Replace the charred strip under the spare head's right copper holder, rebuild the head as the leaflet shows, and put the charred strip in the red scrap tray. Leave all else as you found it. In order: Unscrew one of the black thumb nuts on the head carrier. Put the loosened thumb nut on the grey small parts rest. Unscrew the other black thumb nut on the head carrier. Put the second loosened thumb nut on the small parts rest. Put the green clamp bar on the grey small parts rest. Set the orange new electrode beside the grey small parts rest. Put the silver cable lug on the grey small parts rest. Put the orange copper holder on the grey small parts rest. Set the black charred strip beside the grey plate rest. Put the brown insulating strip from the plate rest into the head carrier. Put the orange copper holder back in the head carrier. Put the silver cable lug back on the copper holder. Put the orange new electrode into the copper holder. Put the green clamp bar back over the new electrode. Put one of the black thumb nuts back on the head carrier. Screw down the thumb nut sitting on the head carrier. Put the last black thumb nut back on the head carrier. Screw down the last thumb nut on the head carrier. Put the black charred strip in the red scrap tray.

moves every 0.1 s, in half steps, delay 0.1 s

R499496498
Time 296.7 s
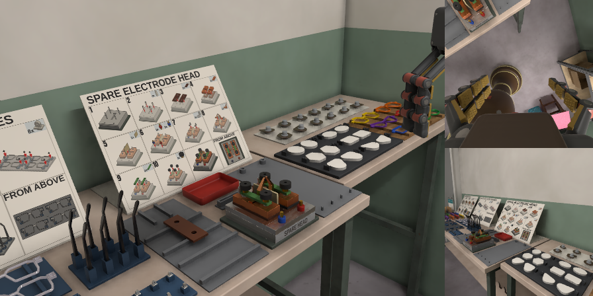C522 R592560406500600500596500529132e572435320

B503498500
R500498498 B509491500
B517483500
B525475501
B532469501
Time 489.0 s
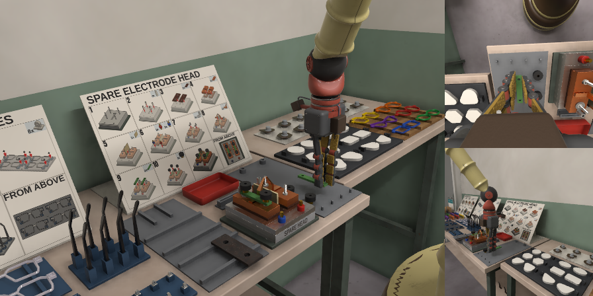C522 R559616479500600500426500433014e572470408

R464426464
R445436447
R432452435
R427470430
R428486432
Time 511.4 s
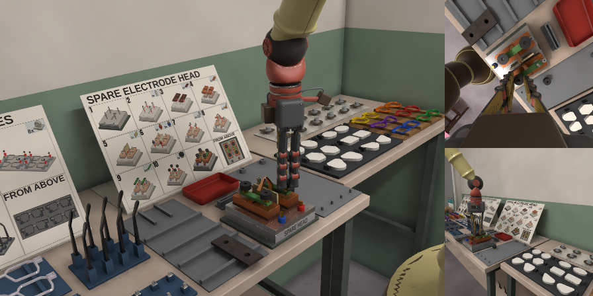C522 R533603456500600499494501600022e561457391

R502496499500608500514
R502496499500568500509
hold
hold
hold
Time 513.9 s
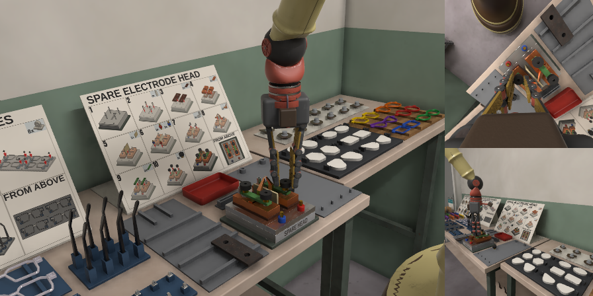C522 R533603456501600500400501498023e561457390

R502498499500548500500
R502498499500596500500
R502498499500614500500
R502498499500614500500
R502498499500614500500
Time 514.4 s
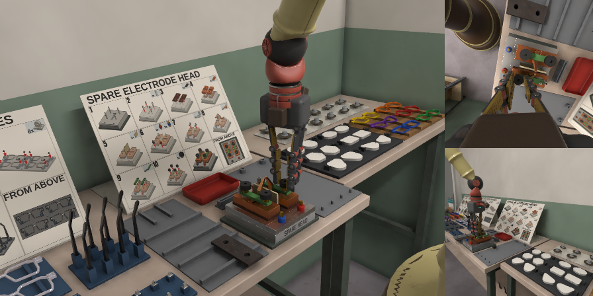C522 R533603456500600499420500560023e561457391

R502498499500616500500
R502498499500616498500
R502498499500616498500
R502498499500614500500
R502496499502606500515
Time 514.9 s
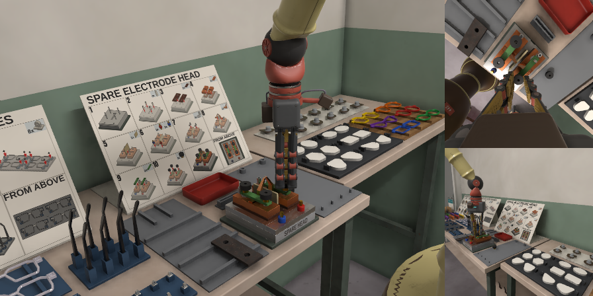C522 R534604456500600499516500599023e561457391

R502496499502568500509
Re494498517
R500496498500504500500
hold
R502498499
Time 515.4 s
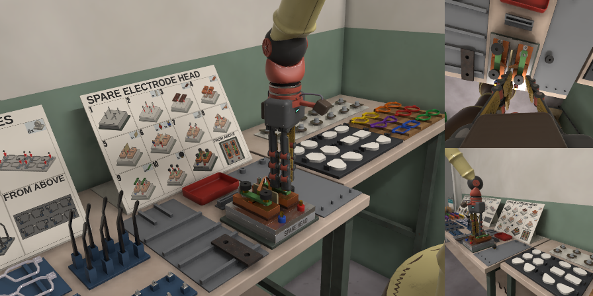C522 R533603456500600500554500584032e561457391

R504498499500492502500
R504496499500454502500
R502496499500412500500
R500496498500392500500
R500498498500388500500
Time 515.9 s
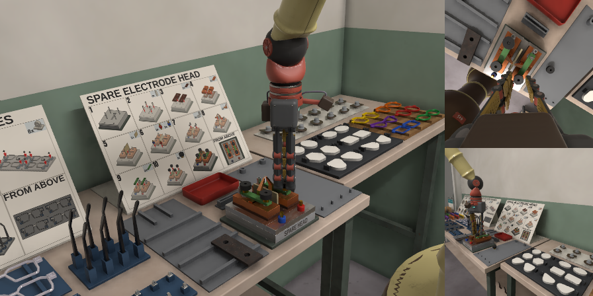C522 R534603456500600499513501599032e561457391

R502498499500388500500
R502496499500388502500
R502496499500388502500
R502496499500388500500
R500498498500388500500
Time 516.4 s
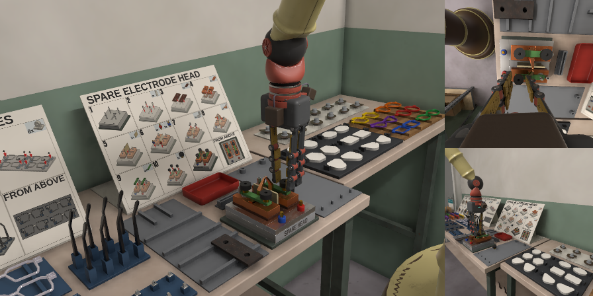C522 R533604456500600499420501560032e561457391

R500496498500394502483
R502496499500428502500
R504496499502466500500
R502498499502488500500
hold
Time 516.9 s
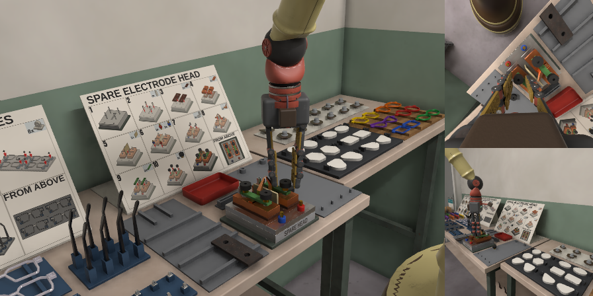C522 R533604456500600500400500499031e561457391

R502496499
hold
hold
hold
R502496499500548500500
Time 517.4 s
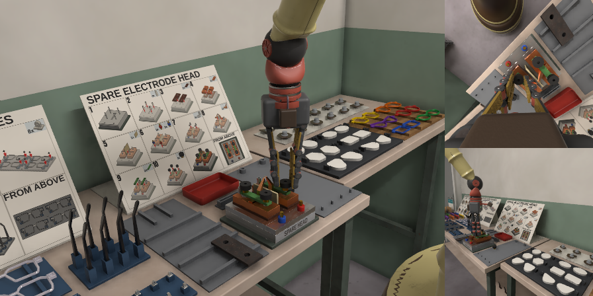C522 R533604456500600500400500498023e561457391

R502496499500596500500
R502496499500614500500
R502496499500614500490
R502496499500616500500
R502496499500616500500
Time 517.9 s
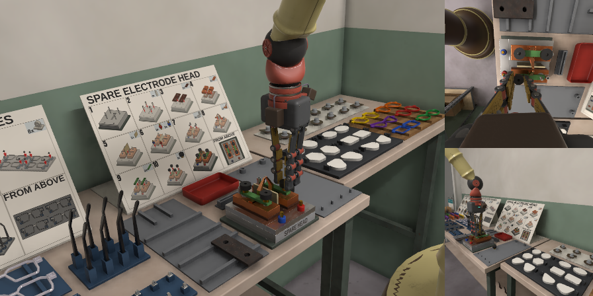C522 R533604456500600500435500576023e561457391

R502496499500614500500
R502496499500614500500
R500496498500616500500
R500496498500608500514
R500496498500568500509
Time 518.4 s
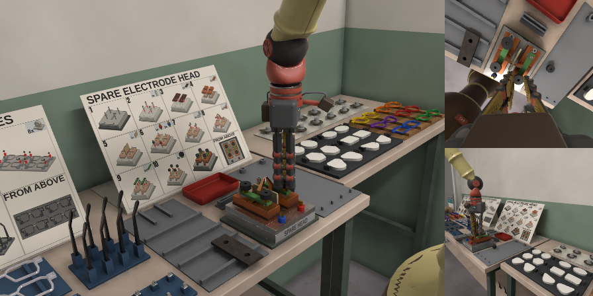C522 R534604456500600500536500593023e561457391

hold
hold
hold
hold
R504496499500492500500
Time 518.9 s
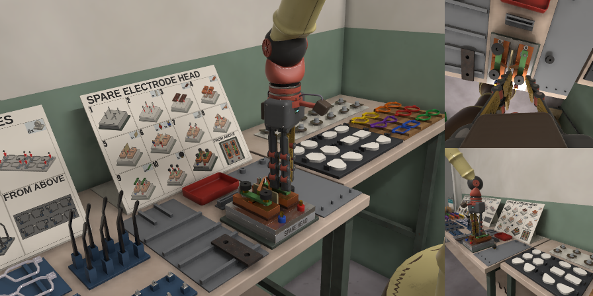C522 R533604456500600500553500585032e561457391

R502496499500454500500
R502496499500412500500
R502498499500392502500
R502498500500388502500
R502496500500388500500
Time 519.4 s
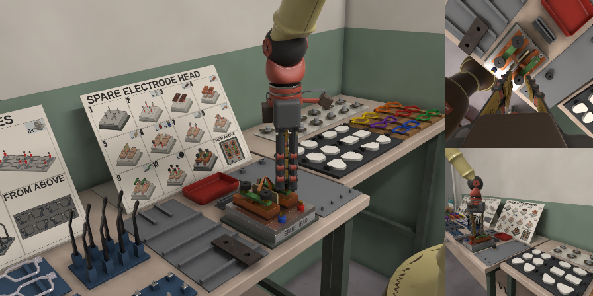C522 R533604456500600499491501600032e561457391

R500496498500388500500
R501496496500388500500
R502498499500388500500
R502496499500390502500
R502496499500396502483
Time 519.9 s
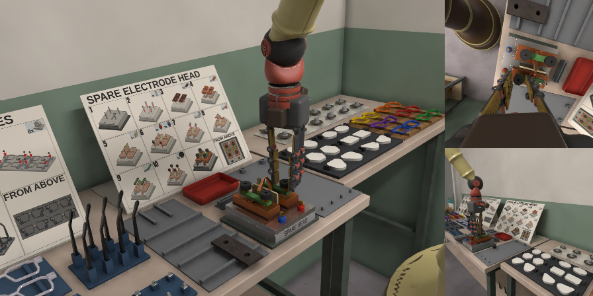C522 R533604456501600500409501542032e560457391

R502496499500428500500
R502498499500464500500
hold
hold
hold
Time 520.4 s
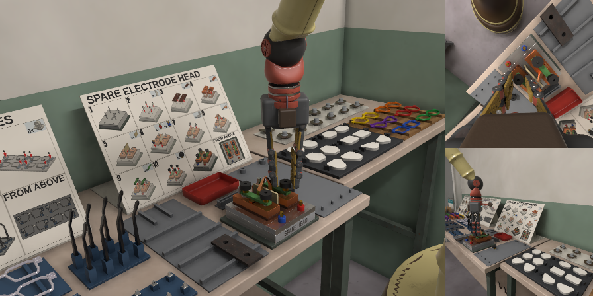C522 R533604456501600500400501498027e560457391

hold
hold
hold
R500496498502546500500
R500496498502594500500
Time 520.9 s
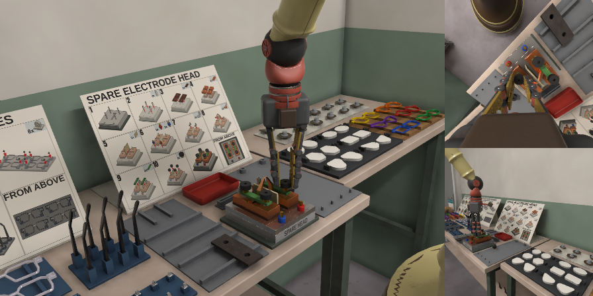C522 R533604456501600500400501502023e560457391

R500496498500614500500
R500496498500616500500
R500496498500618500500
R500496498500618500500
R500496498502618500500
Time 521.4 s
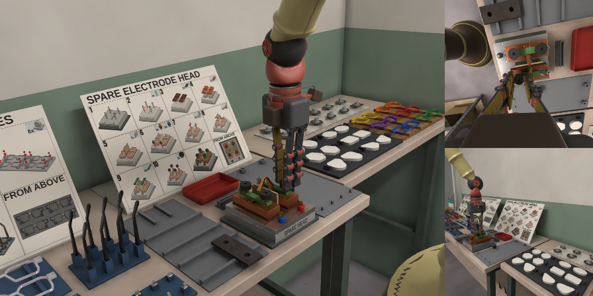C522 R534604456501600500452501588023e561457391

R500496500502616500500
R500496500502616500500
R500496500501610502515
R500496500501570502509
R500496500502526500500
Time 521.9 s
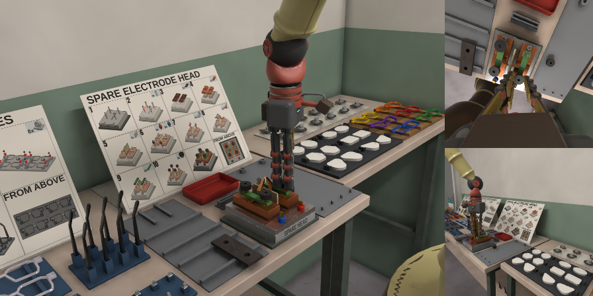C522 R534604456500600499549500587023e561457391

hold
hold
hold
R505496497500492502500
R502496499500454500500
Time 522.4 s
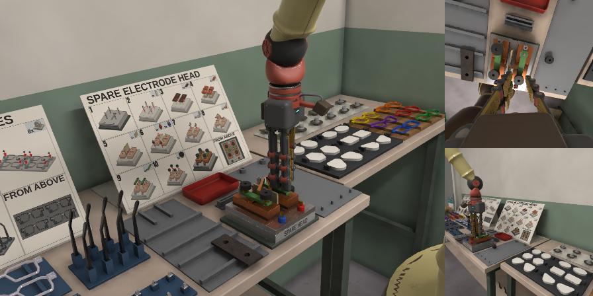C522 R533604456500600500553500585032e561457391

R502496499500412500500
R500498498500392500500
R502498499500388500500
R502496499500388500500
R502496499500388500500
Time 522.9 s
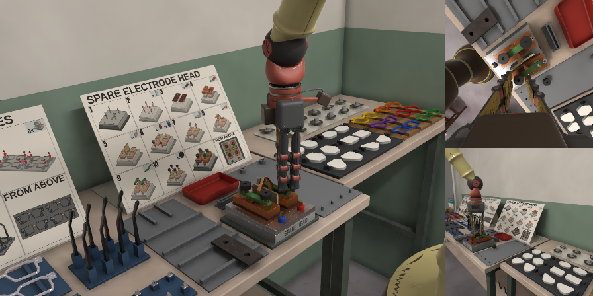C522 R533604456500600500471500596032e561457391

R502496499500388500500
R500498498500388500500
R500496498500390500500
R502496499500396500483
R502496499500428500500
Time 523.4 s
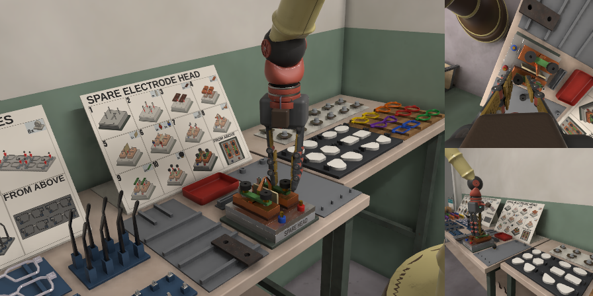C522 R533604456501600500403501523032e560457391

R502498499500464500500
hold
hold
R504496499500500502500
hold
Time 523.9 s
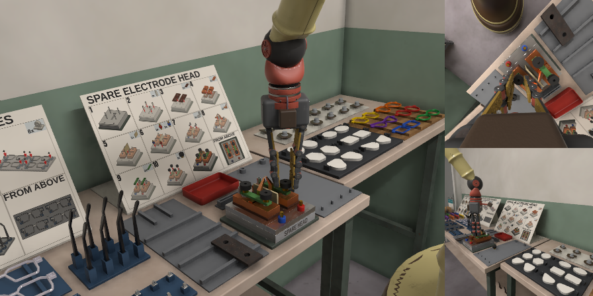C522 R533604456501600500400501498024e560457391

R502496500500500500500
hold
hold
R502496500500548500500
R502496500500596500500
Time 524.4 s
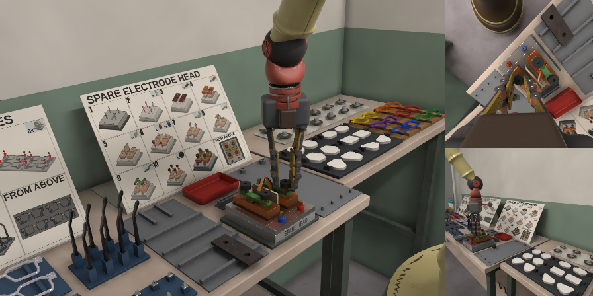C522 R533604456500600500400500502023e561457391

R502496500500614500500
R502496500500616500500
R502496499500616498500
R502496499500616498500
R502496499500616500500
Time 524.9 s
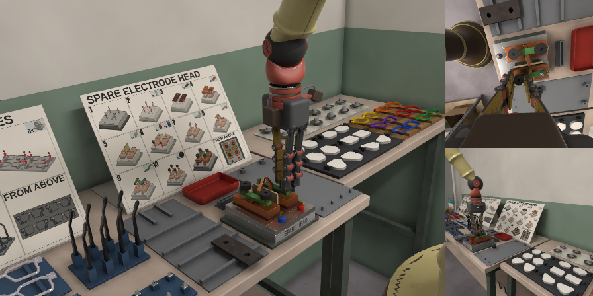C522 R533604456500600500453501588023e561457391

R502496499502616500500
R502496499502614500500
R502496499500606500515
R502496499500568500509
hold
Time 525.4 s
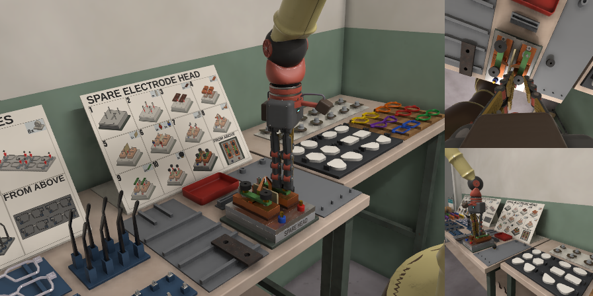C522 R534604456500600499550501587023e561457391

R502496499502504500500
hold
hold
R502496499500492500500
R502496499500454500500
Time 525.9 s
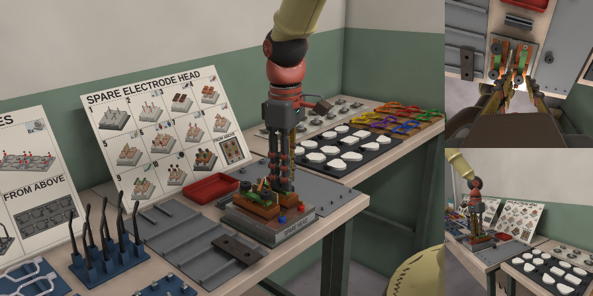C522 R533604456500600500553500585032e561457391

R502496499500412500500
R502498499500392500500
R500498498500388500500
R500496498498388500500
R502496499498388500500
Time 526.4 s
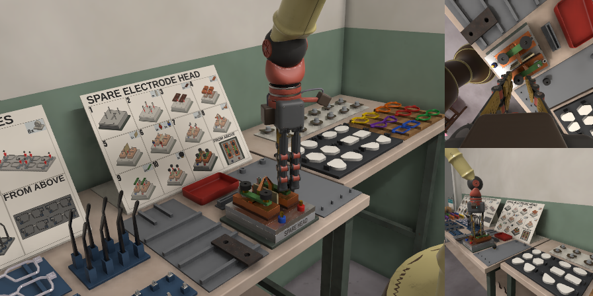C522 R533604456500600500471500596032e561457391

R502496499500388502500
R502498499500388502500
R502496499500388500500
R502496499500394500483
R502496499500428502500
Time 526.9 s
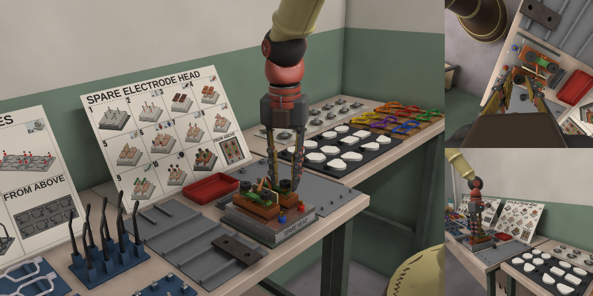C522 R533604456501600500403501523032e560457391

R502498499500466502500
R502498499500488500500
hold
Re494498509
hold
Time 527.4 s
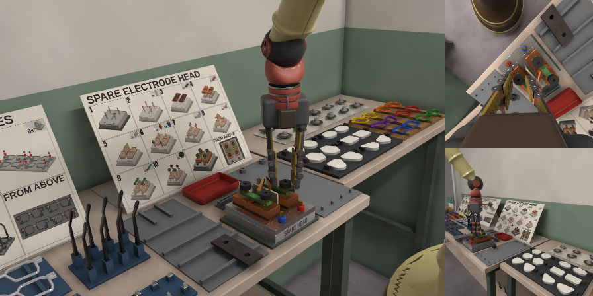C522 R533604456501600500400501498030e560457391

R502496499
hold
hold
R502496499502548500500
R502496499502596500500
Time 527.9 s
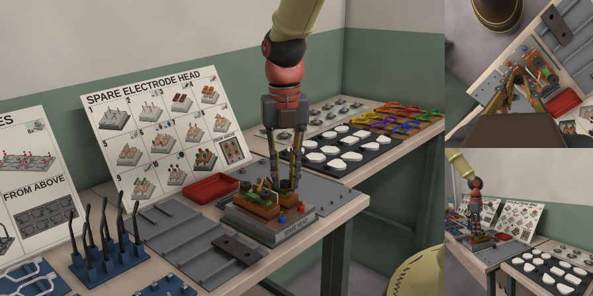C522 R533604456501600500400501502023e560457391

R502496499500614500500
R502496499500614500500
R502496499500614500500
R502496499500616500500
R502496499500616500500
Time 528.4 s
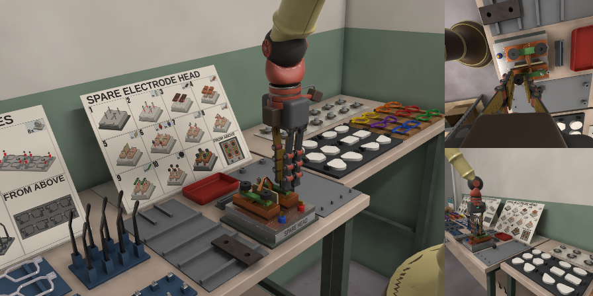C522 R533604456500600500453501588023e561457391

R502496499500614500500
R502496499500614500500
R502496499502608500515
R500496498502568500509
R500496498500524500500
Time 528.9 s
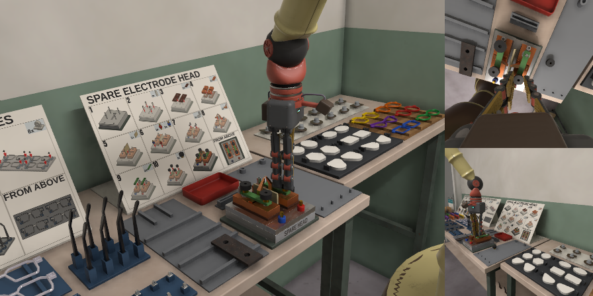C522 R534604456500600500552500585023e561457391

hold
hold
hold
R504496499500492500500
R504496499500454500500
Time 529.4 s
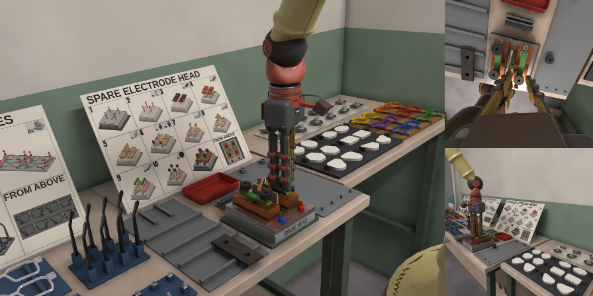C522 R533604456500600500553500585032e561457391

R502498499500412500500
R500498498500392500500
R500496498500388500500
R502496499500388502500
R502496499500388502500
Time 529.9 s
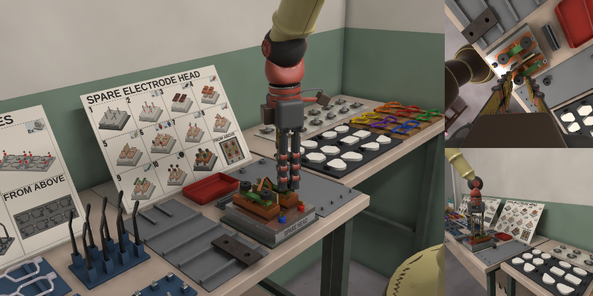C522 R533604456500600500461501592032e561457391

R502498499500388500500
R502496499500388500500
R500496498500388500500
R502496499500396502483
R502498499500428502500
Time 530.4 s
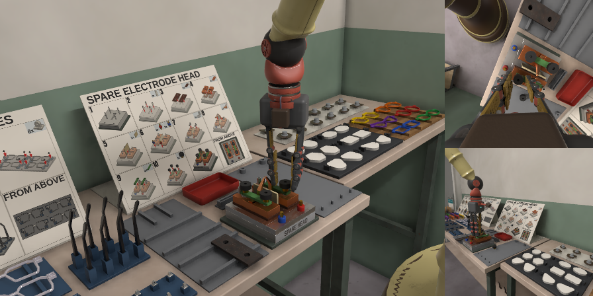C522 R533604456501600500403501523032e560457391

R502498499500464500500
hold
R502496499
hold
hold
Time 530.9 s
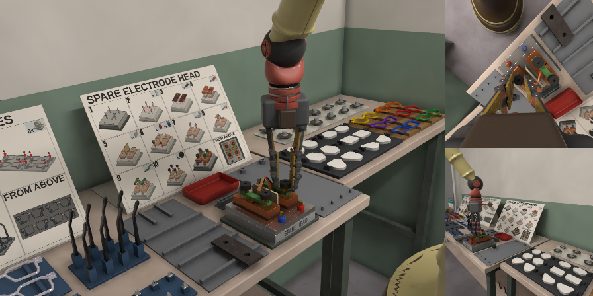C522 R533604456501600500400501498024e560457391

hold
hold
R502496499502548500500
R502496499502596500500
R502496500500612500500
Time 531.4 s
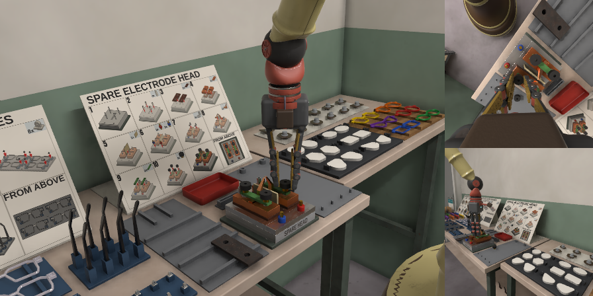C522 R533604456501600500403501522023e560457391

R502496500500614500490
R502496499500616500500
R502496499500616500500
R502496499500614500500
R502496499502614500500
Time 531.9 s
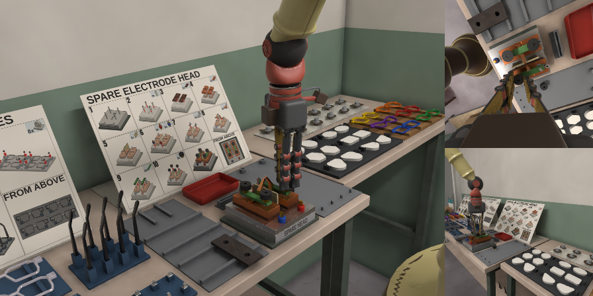C522 R533604456500600499473501596023e561457391

R502496499502616500500
R502496499500608500514
R502496499500568500509
hold
hold
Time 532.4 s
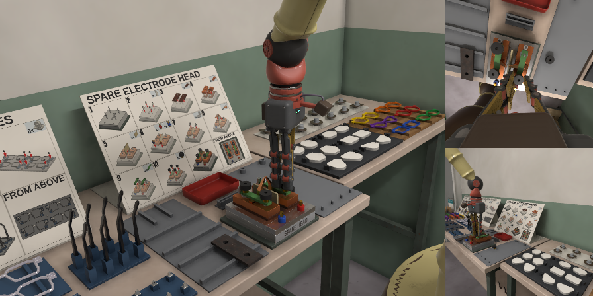C522 R534604456500600499554501584023e561457391

hold
hold
R502496499500492500500
R502496499500454500500
R500496498500412500500
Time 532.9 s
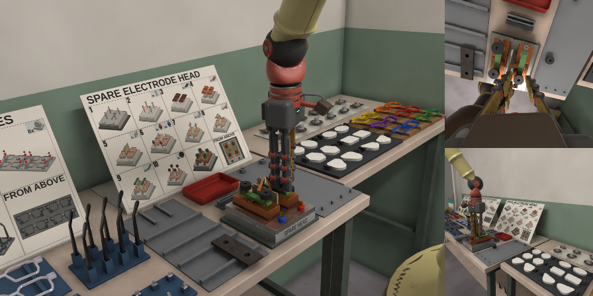C522 R534604456500600499548501588032e561457391

R500498498500392500500
R502498499500388502500
R502498499500388502500
R502496499500388500500
R502496499500388500500
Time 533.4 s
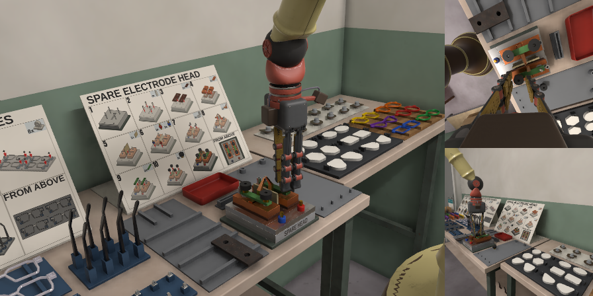C522 R533604456500600499451501587032e561457391

R500496498500390502500
R502496499500390502500
R502496499502394500483
R502498499502428500500
R502498499500464500500
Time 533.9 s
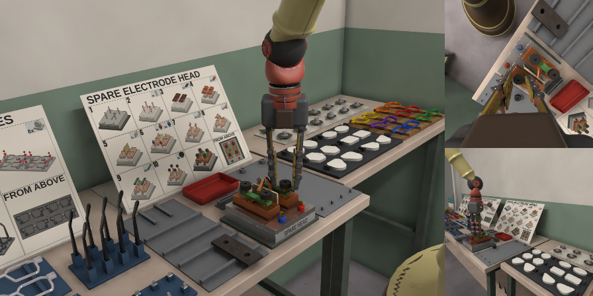C522 R533604456500600500400500507032e561457391

hold
R502496499
hold
hold
hold
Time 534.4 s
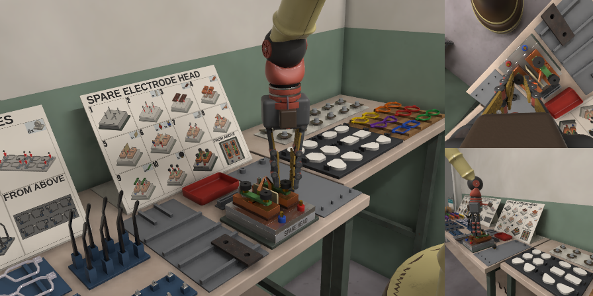C522 R534604456501600500400501498023e560457391

hold
R500496498500548500500
R500496498500596500500
R500496498500614500500
R500496498502616500500
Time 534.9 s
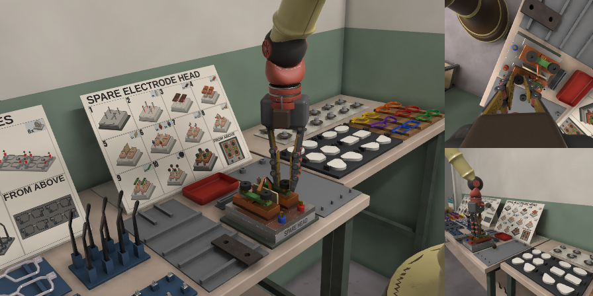C522 R534604456501600500409501541023e560457391

R500496498502618500500
R500496500500618500500
R500496500500616500500
R500496500500616500500
R500496500502618500500
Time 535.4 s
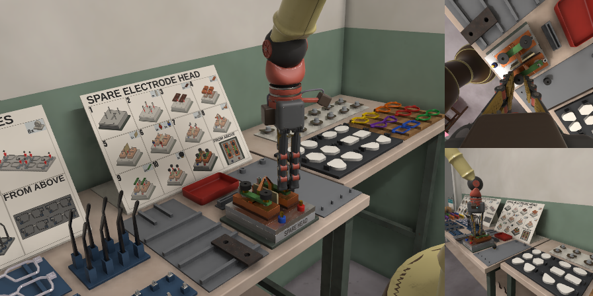C522 R534604456501600499493501600023e561457391

R500496500502610500514
R502496500502570500509
hold
hold
hold
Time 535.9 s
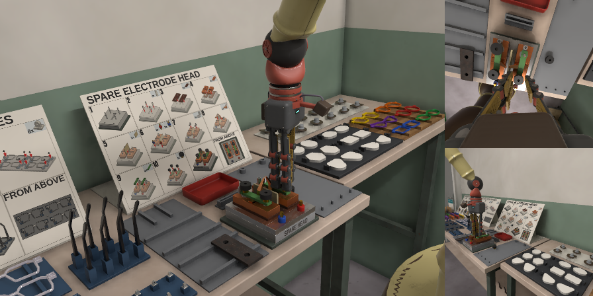C522 R533604456500600500553500585032e561457391

hold
R502496499500494502500
R500496498500454502500
R500496498500412500500
R502496499500392500500
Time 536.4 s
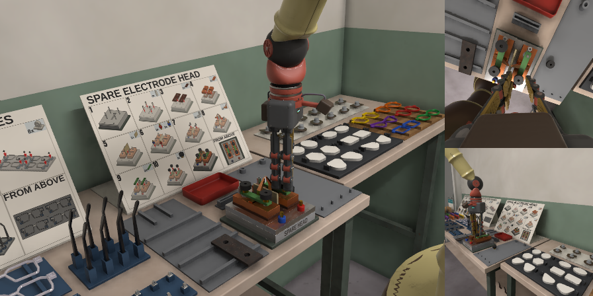C522 R533604456500600500532500595032e561457391

R502498499500388500500
R502498499500388500500
R500496498500388500500
R500496498500388500500
R502496499500390500500
